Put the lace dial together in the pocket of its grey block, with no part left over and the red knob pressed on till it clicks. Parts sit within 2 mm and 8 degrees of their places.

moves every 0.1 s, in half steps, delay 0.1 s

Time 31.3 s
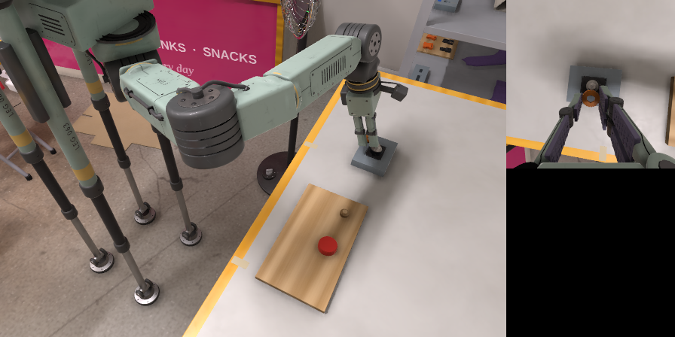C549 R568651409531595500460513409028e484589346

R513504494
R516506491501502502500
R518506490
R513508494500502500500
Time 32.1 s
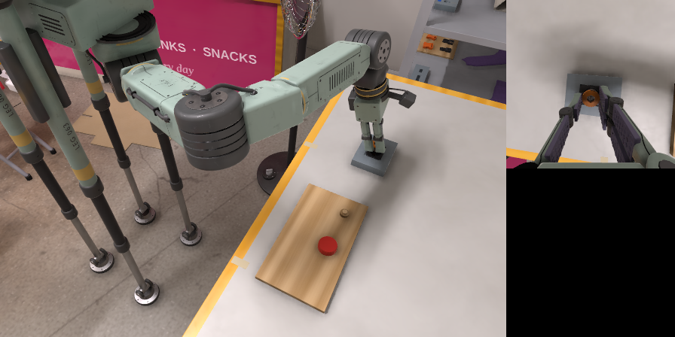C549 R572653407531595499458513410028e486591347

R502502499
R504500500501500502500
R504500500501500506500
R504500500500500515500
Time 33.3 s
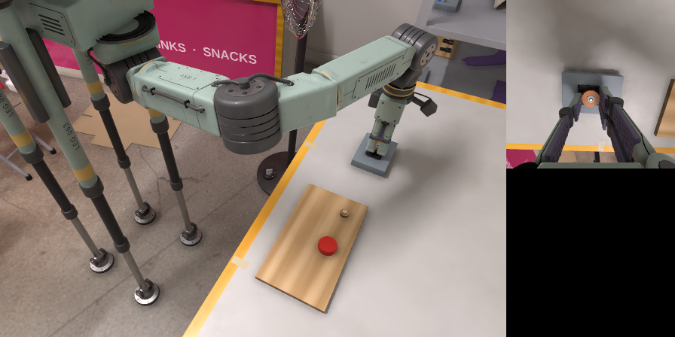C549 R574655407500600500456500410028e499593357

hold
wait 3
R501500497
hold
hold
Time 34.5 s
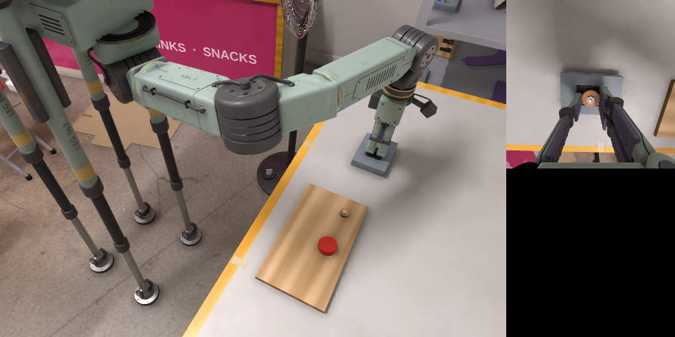C549 R574656407500600500456500410028e499593357

R500502500
hold
hold
R500488500
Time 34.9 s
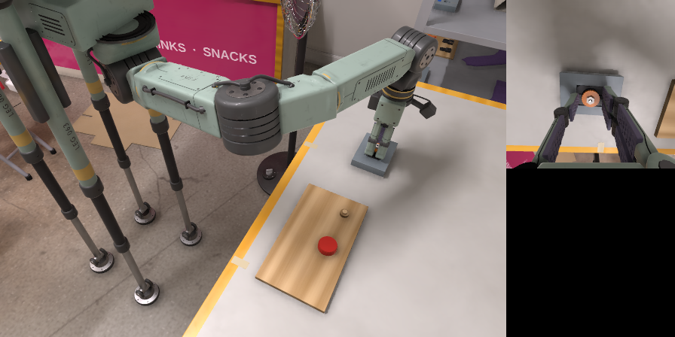C549 R574656407500600500456500410039e499593357

R498476494499500498515
R483470475495500493500
R464472452493500490500
R454478433489502485500
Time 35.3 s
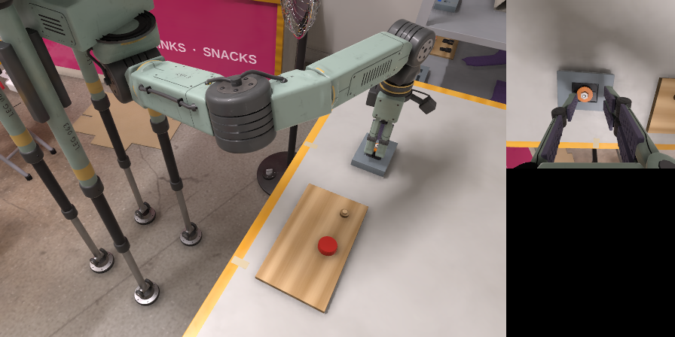C549 R571652403503600498456499410047e496590355

R447484423488502481500
R443490422488502481500
R442496421487502484500
R444502420487504484500
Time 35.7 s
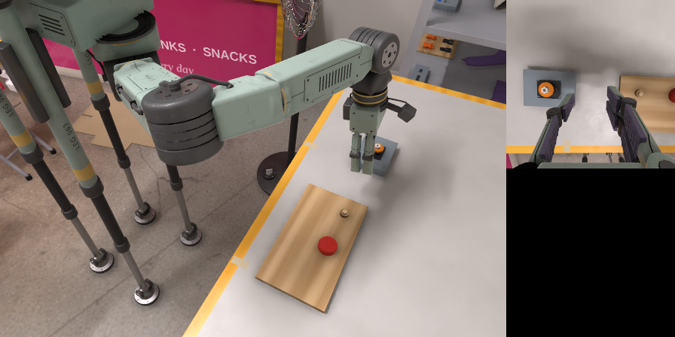C549 R559648387517598488454497411054e477585344

R444506422488504483500e400500465
R442508421486502482500e397506468
R442510421486502482500
R442512421486502482500
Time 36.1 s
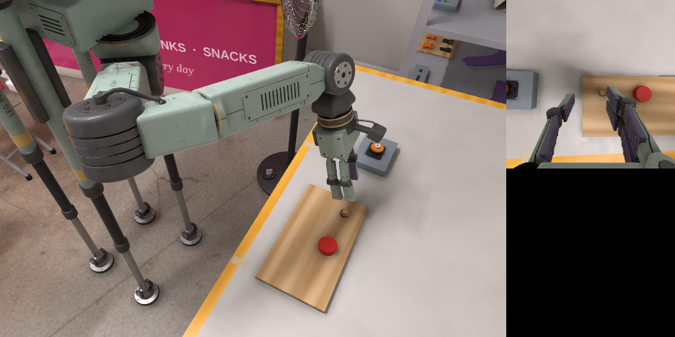C549 R549649371528594479452495412054e455584336

R444514422487502484500
R449512428489502485500
R452510434489502485500
R464506452491502489500
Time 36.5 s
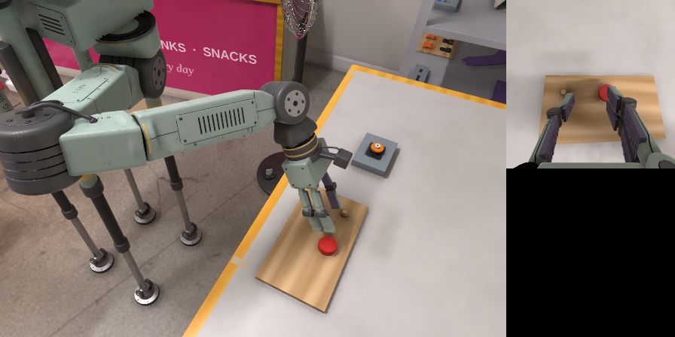C549 R535652352541586469450493414054e432586333

R478504470495502493500
R492502486
hold
hold
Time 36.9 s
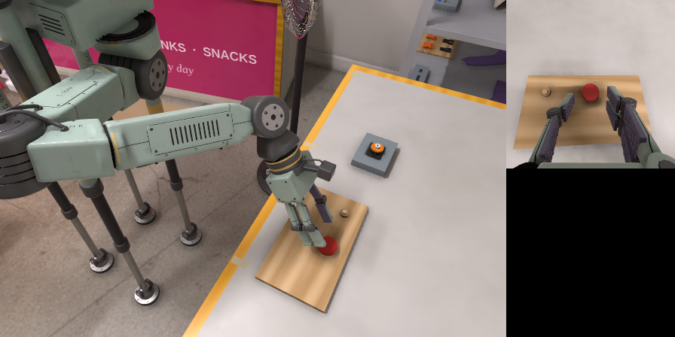C549 R531653347545583466449493414054e421589334

hold
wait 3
R500502500502500504497
R502504499505500507507
R507504495510500513500
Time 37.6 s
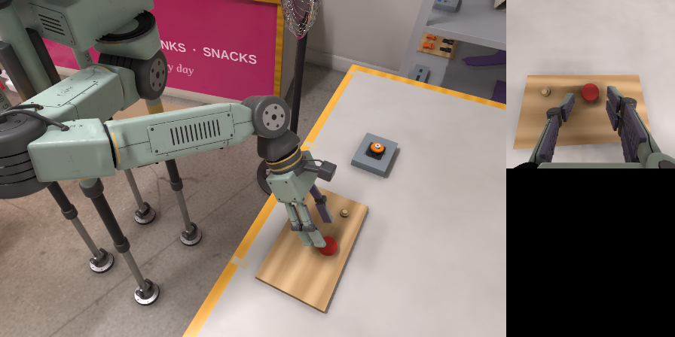C549 R531653347544583466449493414054e422589334

R508506494514500518500
R508506494516500521500
R508506494516500521500
R508506494515500520500
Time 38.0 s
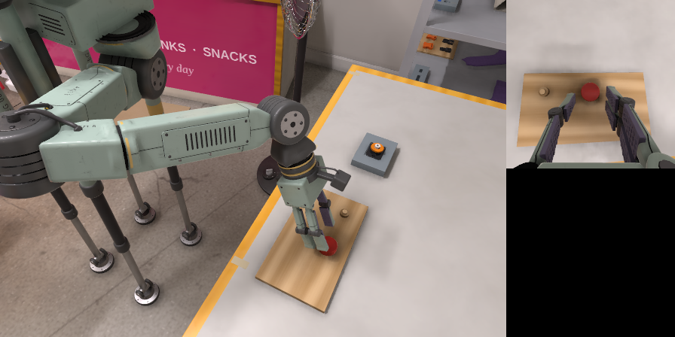C549 R533654346532591475450494414051e427588333

R508508494516498521500
R508508494516498521500
R508506494516500521500
R508504494516500521500
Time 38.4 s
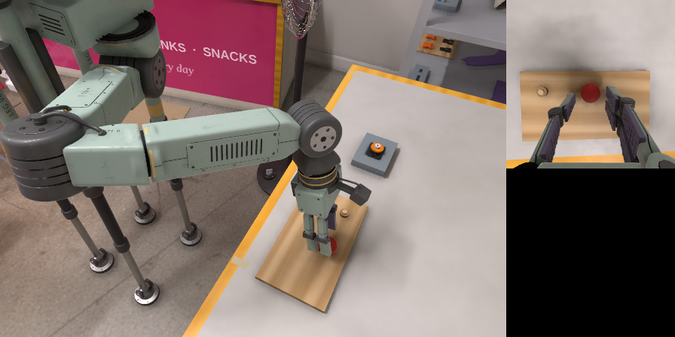C549 R534656344518598487451497413051e436589332

R507506495515500520495
R505512496512500517500
R506518498507500512500
R504522498505500507500
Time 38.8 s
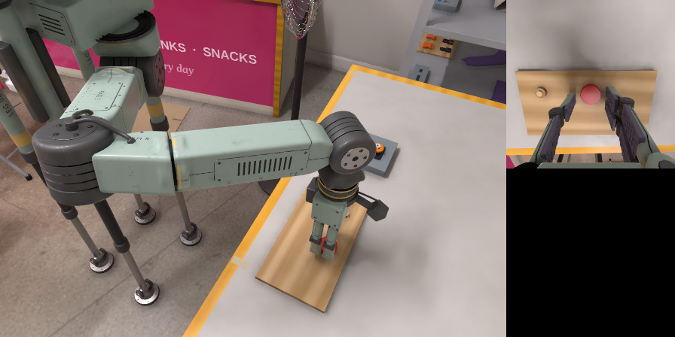C549 R536658343503600498451499413047e445591332

R501520497
R500512500
hold
hold
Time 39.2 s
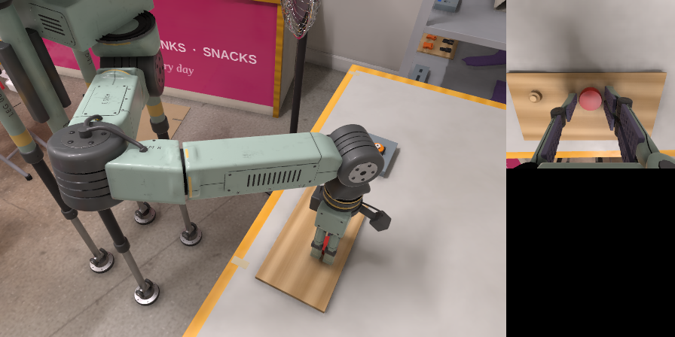C549 R536662343500600500451500413046e447593332

R500500500500500500482
hold
R500500500
hold
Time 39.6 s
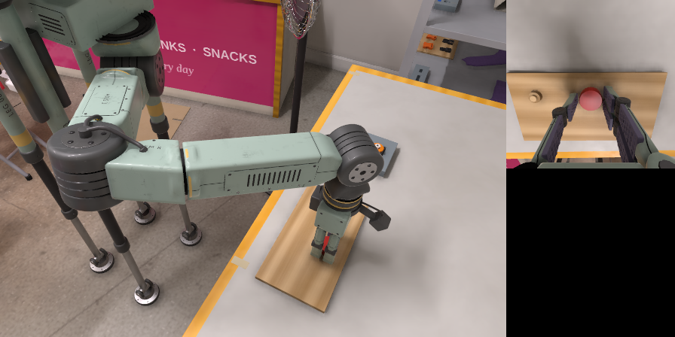C549 R536662343500600500451500413039e447593332

hold
hold
hold
hold
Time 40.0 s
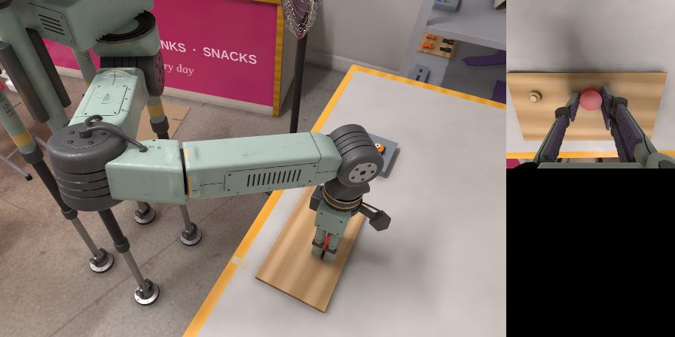C549 R536662343500600500451500413036e447593332

R500486500
R502472504
R508454518500496500500
R518446538500494500500
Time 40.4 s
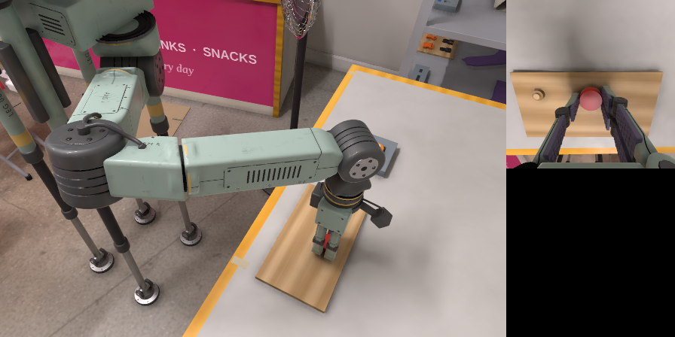C549 R536659343500600500451500413036e447592332

R531460561498492501500
R539482581500490500500
R544494592500490500500
R544500592500492500500
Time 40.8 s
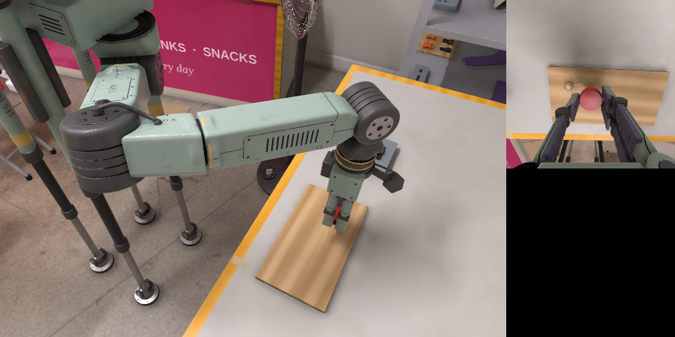C549 R541650353500600499456499410036e455587335

R544502592500490500500
R543500588502490499500
R544500592502490499500
R544500592500492500500
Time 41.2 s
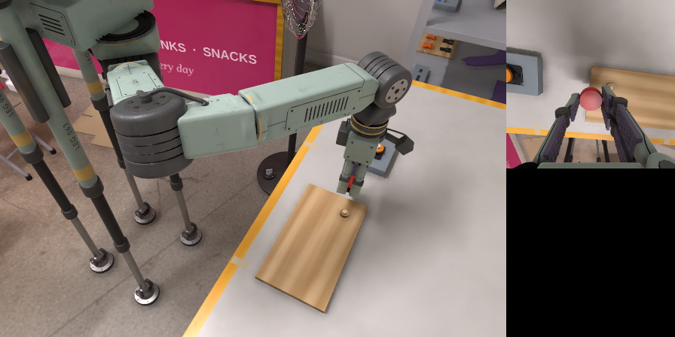C549 R551650373499600499463499407036e470586340

R544502592500492500500
R543502590501490497500
R540502583501492497500
R535502572500494500500
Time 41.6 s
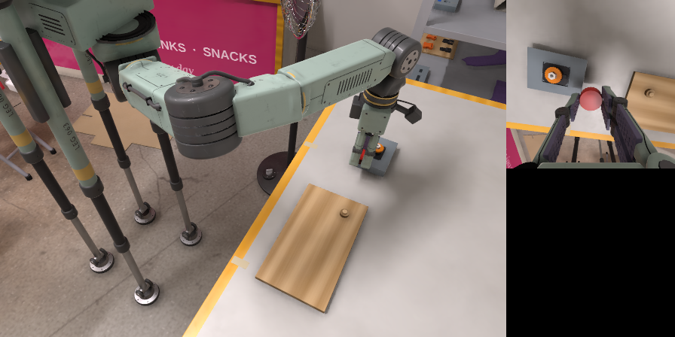C549 R562651396500600499470499405036e485586349

R526502554500494500500
R514504533
R507502517
hold
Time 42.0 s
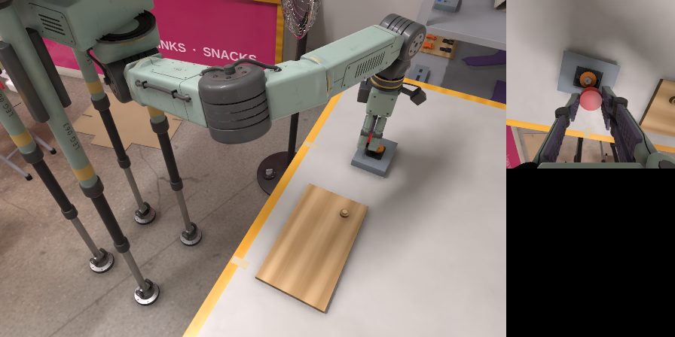C549 R567651408500600499474499404036e494586356

hold
hold
hold
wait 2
R509500496
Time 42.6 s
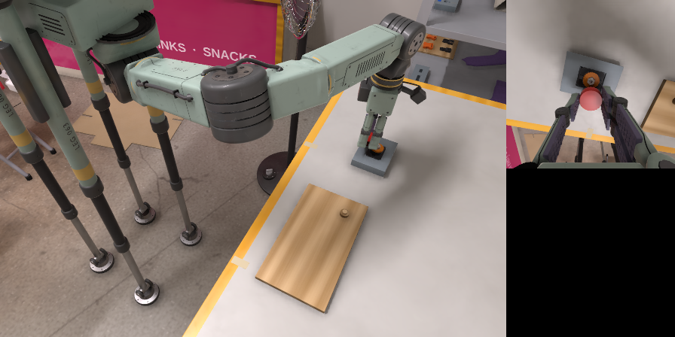C549 R568651409500600499474499404036e495586356

R519502494
R527504493
R529506492502500499500
R519508494
